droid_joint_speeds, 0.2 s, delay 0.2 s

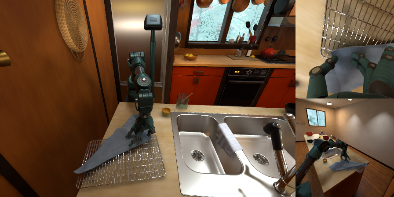R joints -15 39 74 3 66 71, 664 160 962, 1 -2 -100, 51 -86 2, 36, tips 0 -29 145, 35 101 130, 12 26 147, -12 26 147, -35 96 135. Camera 1212 213 1552, -85 -5 -52, -7 100 0

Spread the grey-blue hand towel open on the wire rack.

[0.00, 0.00, 0.00, 0.00, 0.00, 0.00, 0.75, 0.000, 0.021, -0.001, 0.000, 0.000, 0.000, 0.000, -0.015, 0.000, 0.000, -0.020, -0.002, 0.000, 0.015, -0.012]
